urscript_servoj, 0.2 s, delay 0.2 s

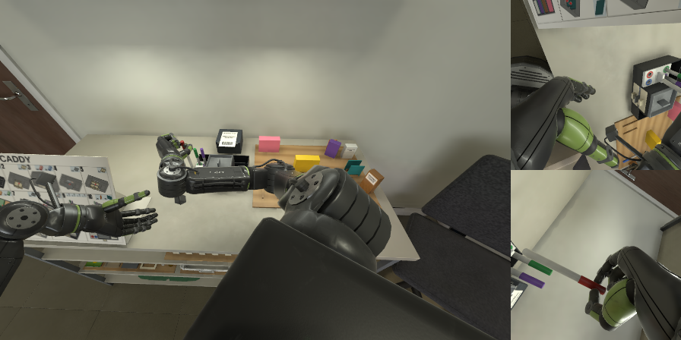R joints 33 39 -43 112 -31 -90 -10, 538 -361 223, 24 -96 -17, 97 24 1, 2, tips 18 35 106, 18 57 108, 6 45 62, -10 43 56, -22 42 51. L joints 63 10 -65 75 92 -72 110, 464 -144 182, -43 -88 -20, -28 -8 96, 96, tips 15 12 123, 21 -106 124, 4 -106 125, -13 -107 122, -28 -104 102. Torso joints 451. Base. Head -58 47. Camera 67 -69 620, 36 -58 -73, -85 -53 0
servoj([0.5706, 0.6762, -0.7486, 1.9587, -0.5326, -1.5772, -0.1759]) # right
rq_move(251) # right
set_thumb([0.018, 0.035, 0.106]) # right
set_index([0.018, 0.057, 0.108]) # right
set_middle([0.006, 0.045, 0.062]) # right
set_ring([-0.010, 0.043, 0.056]) # right
set_little([-0.022, 0.042, 0.051]) # right
servoj([1.1080, 0.1765, -1.1315, 1.3025, 1.6029, -1.2630, 1.9237]) # left
rq_move(0) # left
set_thumb([0.015, 0.012, 0.123]) # left
set_index([0.021, -0.106, 0.124]) # left
set_middle([0.004, -0.106, 0.125]) # left
set_ring([-0.013, -0.107, 0.122]) # left
set_little([-0.028, -0.104, 0.102]) # left
set_torso([0.451])
set_base([0.000, 0.000, 0.0000])
set_head([-1.0121, 0.8210])

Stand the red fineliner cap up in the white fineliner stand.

servoj([0.5319, 0.6749, -0.7895, 1.9053, -0.5685, -1.5292, -0.1023]) # right
rq_move(255) # right
set_thumb([0.018, 0.039, 0.105]) # right
set_index([0.020, 0.050, 0.103]) # right
set_little([-0.021, 0.041, 0.051]) # right
servoj([1.1063, 0.1766, -1.1317, 1.3011, 1.6029, -1.2620, 1.9207]) # left
set_torso([0.452])
set_base([0.000, 0.000, 0.0003])
